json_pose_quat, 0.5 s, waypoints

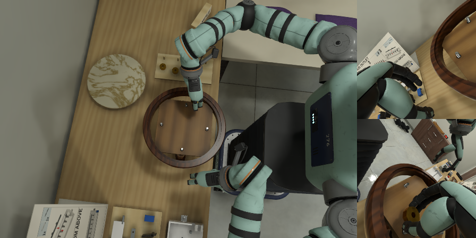R 446 -91 1028, -1 0 -100, -23 97 0, 22, tips 12 22 104, 20 56 105, 6 57 106. L 398 158 1036, 0 1 -100, -97 -25 0, 39, tips 12 -14 104, 20 -65 105, 5 -65 105. Base. Camera 484 191 1841, 1 -25 -97, -99 -11 2
{"right": {"position": [0.446, -0.091, 1.028], "rotation": [0.004, 0.114, -0.993, 0.002], "gripper": 0.022, "thumb": [0.012, 0.022, 0.104], "index": [0.020, 0.056, 0.105], "middle": [0.006, 0.057, 0.106]}, "left": {"position": [0.398, 0.158, 1.036], "rotation": [0.003, -0.789, 0.614, 0.001], "gripper": 0.039, "thumb": [0.012, -0.014, 0.104], "index": [0.020, -0.065, 0.105], "middle": [0.005, -0.065, 0.105]}, "base": [0.000, 0.000, 0.000]}

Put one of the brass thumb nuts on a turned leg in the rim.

{"right": {"position": [0.465, 0.028, 1.026], "rotation": [0.000, 0.198, -0.980, -0.001], "gripper": 0.008, "thumb": [0.013, 0.034, 0.101], "index": [0.019, 0.052, 0.104], "middle": [0.005, 0.049, 0.103]}, "left": {"position": [0.398, 0.157, 1.037], "thumb": [0.013, -0.013, 0.104], "index": [0.020, -0.066, 0.105]}}
